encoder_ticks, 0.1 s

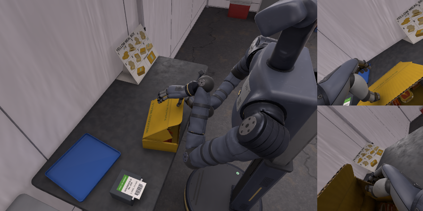R joints 9 38 -69 109 114 89 13, 455 -191 925, 96 26 -5, 26 -96 -2, 0, tips 15 39 125, 24 50 125, 3 52 126, -12 53 121, -30 50 109. L joints 29 -2 -65 121 153 114 -124, 425 -49 1030, 29 2 -96, -95 -9 -29, 76, tips 14 -2 124, 21 -93 125, 4 -93 125, -13 -94 121, -28 -95 107. Torso joints 780. Base. Camera 219 621 1759, 25 -63 -73, -94 -34 -3
2149,2480,1257,3287,3346,3057,2193,0,15,39,125,24,50,125,3,52,126,-12,53,121,-30,50,109,2382,2027,1312,3427,3791,3339,635,76,14,-2,124,21,-93,125,4,-93,125,-13,-94,121,-28,-95,107,780,0,0,2048

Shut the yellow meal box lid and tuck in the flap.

2149,2480,1259,3291,3349,3057,2190,0,19,72,108,20,39,120,4,43,121,-12,51,120,-25,47,108,2365,2029,1310,3423,3774,3324,632,80,14,2,123,21,-93,125,4,-93,125,-13,-94,121,-28,-95,107,779,0,0,2048
